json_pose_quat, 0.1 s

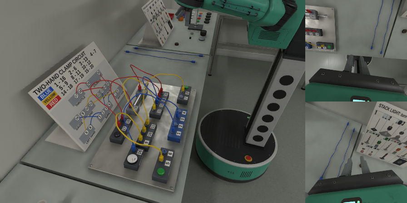R 557 -160 239, 58 8 -81, 47 -85 25, 26. L 435 131 304, 0 0 -100, -4 -100 0, 20. Base. Camera 242 1204 684, 26 -72 -65, -94 -34 -1
{"right": {"position": [0.557, -0.160, 0.239], "rotation": [0.045, 0.912, 0.274, 0.303], "gripper": 0.026}, "left": {"position": [0.435, 0.131, 0.304], "rotation": [0.001, 1.000, -0.021, 0.003], "gripper": 0.020}, "base": [0.000, 0.000, 0.000]}

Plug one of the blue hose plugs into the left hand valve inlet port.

{"right": {"position": [0.572, -0.152, 0.240], "rotation": [0.084, 0.887, 0.346, 0.295]}, "left": {"position": [0.434, 0.131, 0.304]}}
